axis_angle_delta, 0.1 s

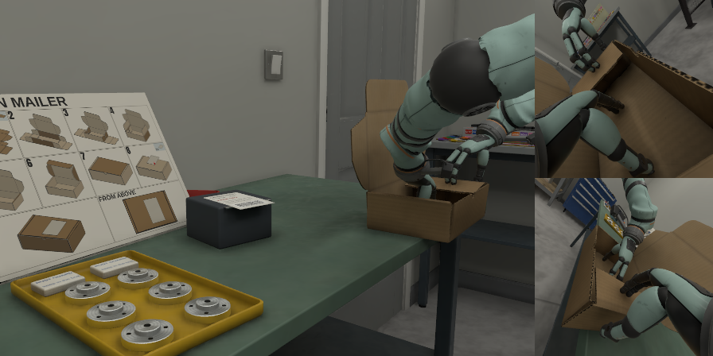R 467 -110 72, 12 21 -97, 41 88 24, 57, tips 13 4 105, 18 72 105, 4 76 105. L 487 40 13, 1 -3 -100, -15 99 -3, 81, tips 13 10 102, 18 -88 105, 3 -90 105. Base. Camera 68 985 276, 65 -74 -18, -75 -66 0

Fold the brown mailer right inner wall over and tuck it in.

right position: 2.0 0.6 -0.3; rotation: 0.22 -0.04 0.97 14.2; gripper: 4.6; thumb: 0.0 0.5 0.0; index: 0.0 -0.4 0.0; middle: -0.1 -0.9 0.0
left position: -0.1 0.1 -1.2; rotation: 0.60 0.78 -0.17 0.7; gripper: 7.1; thumb: 0.0 -0.5 0.1; index: 0.0 -0.1 0.0; middle: 0.0 0.6 0.2
base: 0.0 0.0 0.0
